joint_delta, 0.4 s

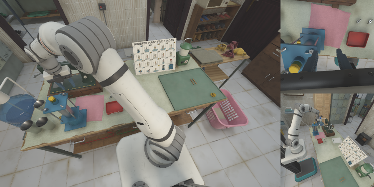R joints -42 34 83 0 64 35, 505 405 309, 0 -1 -100, 13 -99 1, 45. Torso joints 580. Base. Camera -6 129 801, 56 -17 -81, -30 -96 0

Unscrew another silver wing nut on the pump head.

R462524433503542620500 B500500500
